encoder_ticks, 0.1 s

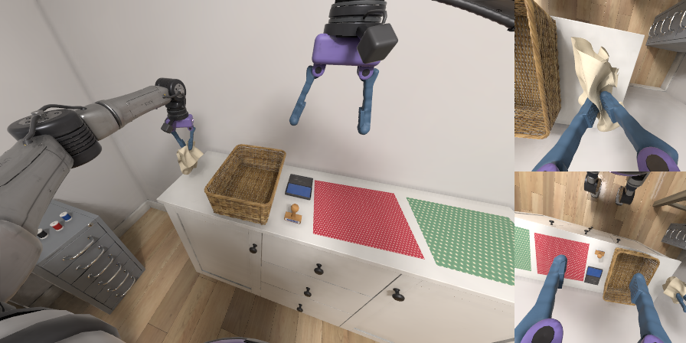R joints 115 7 -80 76 -68 108 -106, 445 3 1235, 0 0 -100, 0 100 0, 100. L joints 90 46 -86 50 -92 93 -152, 615 483 1003, 1 0 -100, -42 91 0, 3. Torso joints 256. Camera 122 27 1358, 75 25 -62, 31 -95 0
3362,2132,1138,2912,1279,3277,847,100,3075,2571,1068,2613,997,3105,324,3,256

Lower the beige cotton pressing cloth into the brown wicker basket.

3362,2133,1138,2913,1279,3276,847,100,3128,2558,1076,2628,998,3167,353,0,256
